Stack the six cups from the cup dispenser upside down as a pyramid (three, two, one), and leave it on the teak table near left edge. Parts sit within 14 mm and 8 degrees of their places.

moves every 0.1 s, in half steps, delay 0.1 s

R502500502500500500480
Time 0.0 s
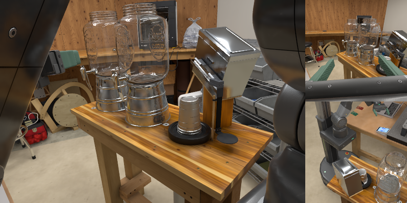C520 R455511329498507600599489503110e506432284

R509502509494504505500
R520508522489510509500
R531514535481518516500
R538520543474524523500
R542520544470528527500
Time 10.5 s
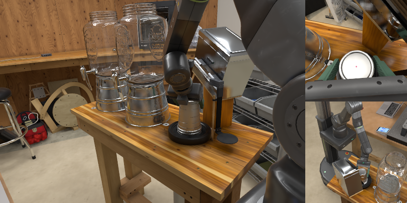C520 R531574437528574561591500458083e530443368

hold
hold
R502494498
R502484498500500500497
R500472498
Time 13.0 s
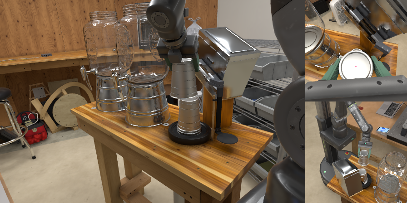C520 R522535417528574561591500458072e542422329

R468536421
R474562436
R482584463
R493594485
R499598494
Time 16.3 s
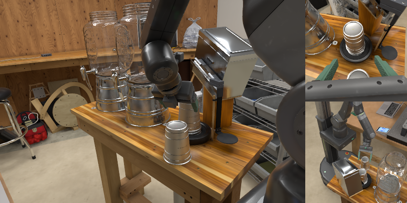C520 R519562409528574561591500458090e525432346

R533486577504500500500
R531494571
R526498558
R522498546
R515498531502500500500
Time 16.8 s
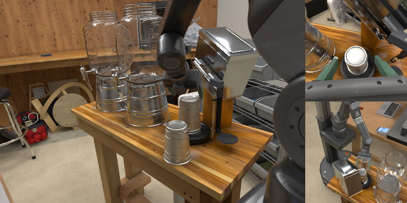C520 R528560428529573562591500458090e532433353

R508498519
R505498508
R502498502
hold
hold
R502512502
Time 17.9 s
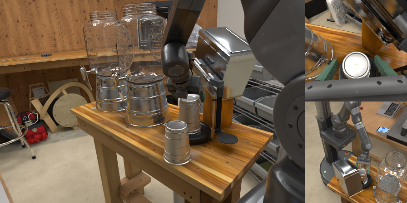C520 R530568435529572563591500458090e531439363

R504522504
R502514502
R500506500
hold
hold
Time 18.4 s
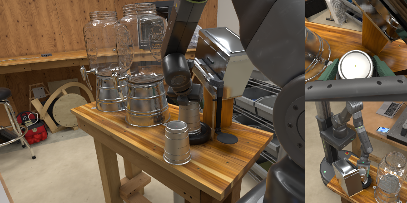C520 R531574437529572563591500458083e529443368

R502498498500500500488
hold
hold
hold
R500494498500500500497
R500484498
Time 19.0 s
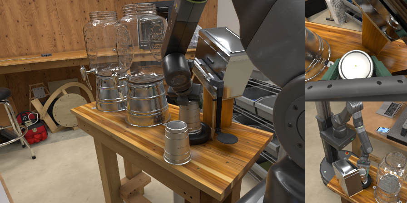C520 R531574437529572563591500458074e529443368

R500474498
R500464498
R500462500
R502466500
R502476498
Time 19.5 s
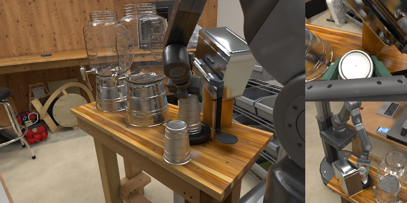C520 R531567437529572563591500458073e532439363

hold
hold
hold
hold
R500480498
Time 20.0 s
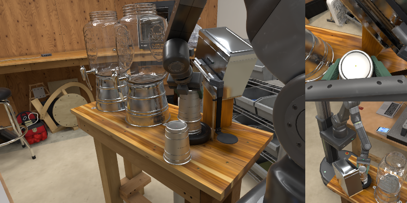C520 R531564437529572563591500458072e533437361

R500458498
R502430498
R500410498
R494398497
R485402491
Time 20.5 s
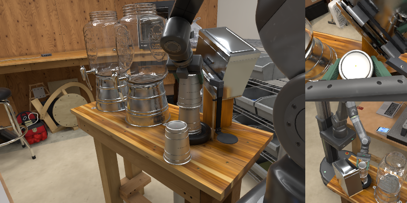C520 R531547436529572563591500458072e538430350

R457432474500502500500
R426464459500504500500
R409488450500508498500
R409504448502510500500
R415526452500510500500
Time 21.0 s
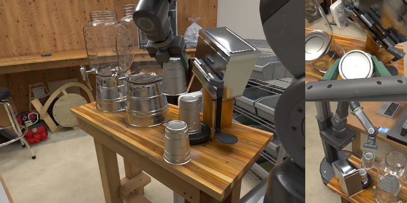C520 R514535427532572561589500454072e537426338

R426548457500512500500
R445574469500512500500
R464592477500510500500
R483602488500508500500
R495602494500508502500
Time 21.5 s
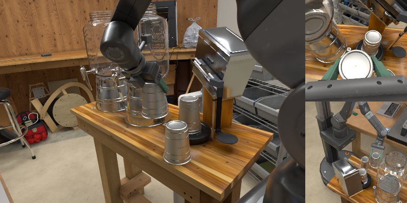C520 R498553418538572558584500445072e519433346

R502596498
R502584498
R502568498
R502552498
R500536498
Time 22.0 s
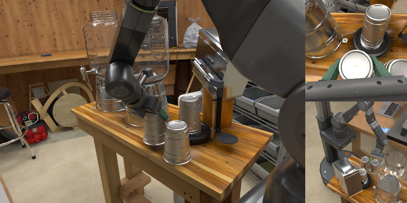C520 R498577418539572557582500443072e506447359

R500524498
R502516498
R502510498
R502506498
hold
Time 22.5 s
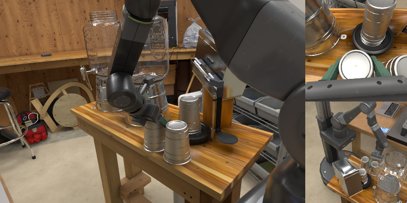C520 R498582418539572557582501443072e503452363

hold
R502500498500500500510
hold
hold
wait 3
R500490500
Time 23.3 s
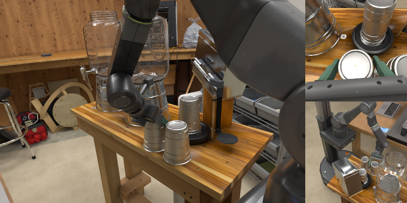C520 R498583418539572557582501443082e502452363

R500476500
R504456500500500500507
R510434503498498500500
R525422510
R542424518496496502500
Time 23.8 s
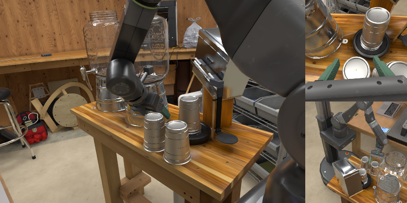C520 R499571419539573557583500444082e508446358

R559440527496494502500
R576462535496494502500
R580480537496494502500
R575492533496494502500
R563498528498496502500
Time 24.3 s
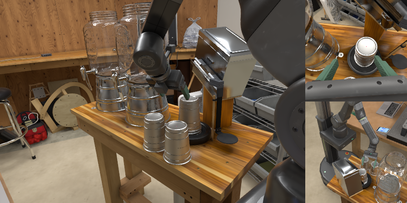C520 R517560427534576556586500448089e526435354

R552500523498498502500
R540498518
R529498511500498500500
R516498504
R506498499
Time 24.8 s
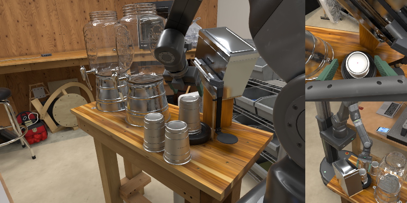C520 R529560433532577556587500450089e534435357

hold
hold
R502512502
R504526504
R507538507
R507542507
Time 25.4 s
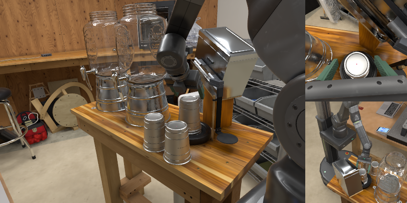C520 R530564434532577556587500450089e534436359

R507540505
R505532506500500500493
R502522504
R502514502
R502506498
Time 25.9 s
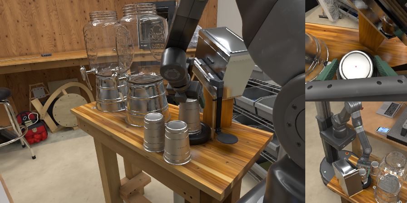C520 R531573436532577555587500450085e532442367

hold
hold
R500498498500500500488
hold
hold
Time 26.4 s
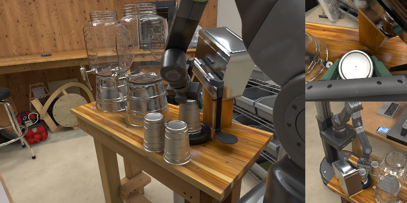C520 R531574436532577555587500450073e531443368

R500490500
R500478500
R502468498
R502462498
R500464498
R500470498
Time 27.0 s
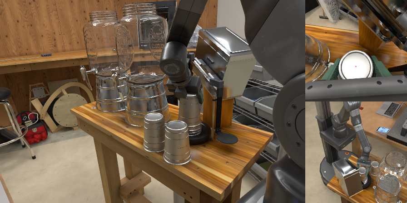C520 R531568436532577555587500450073e534439364

R500482498
hold
hold
hold
R500482498
R500462498
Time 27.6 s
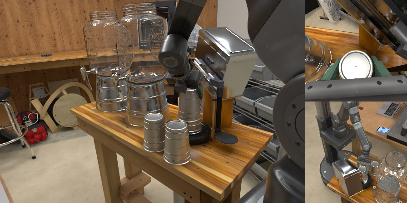C520 R531564436532577555587500450072e535437361

R502436498
R502418498
R502406496
R501404488
R502426458
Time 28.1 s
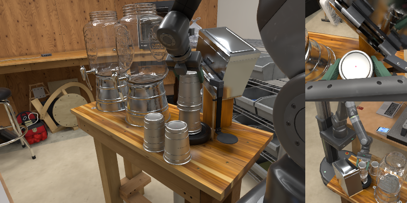C520 R532546436532577555587500450072e540429348

R503454427
R503478407
R505492399500502500500
R506498397500504500500
R504500397500506500500
